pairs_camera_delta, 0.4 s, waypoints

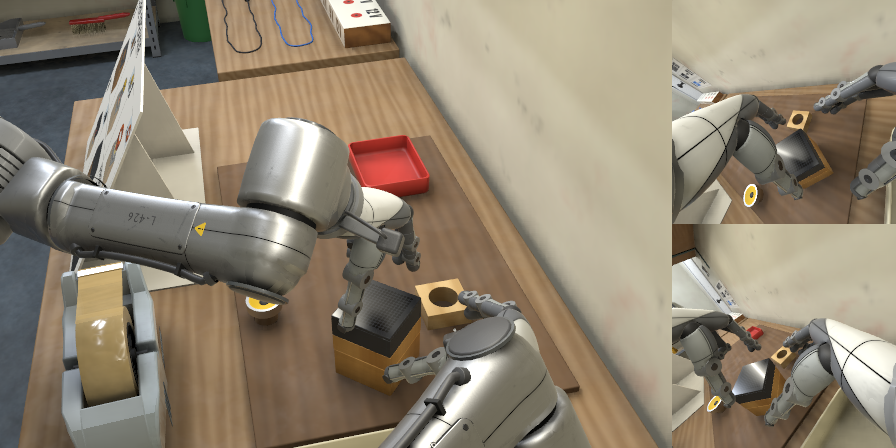R 99 112 759, -57 4 82, 73 -44 53, 104, tips 9 -9 133, 25 112 135, 6 112 135, -11 112 131. L 47 67 797, 5 79 61, -53 54 -66, 100, tips 9 7 134, 26 -108 136, 7 -110 135, -11 -44 71. Base. Camera 668, -5 -79 -61

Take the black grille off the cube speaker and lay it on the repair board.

R: position x=+0 y=+0 z=+0 grip=-4 thumb thumb_x=+1 thumb_y=+2 thumb_z=+0 index index_x=+0 index_y=-2 index_z=+1 middle middle_x=+0 middle_y=-2 middle_z=+0 ring ring_x=+0 ring_y=-3 ring_z=+0 | L: position x=+1 y=+23 z=+19 rotation rx=-0.2 ry=+0.2 rz=+0.1 grip=-27 thumb thumb_x=+3 thumb_y=-16 thumb_z=+0 index index_x=+0 index_y=+11 index_z=-1 middle middle_x=+0 middle_y=+16 middle_z=+0 | base forward=+0 left=+0 turn_left=+0.0
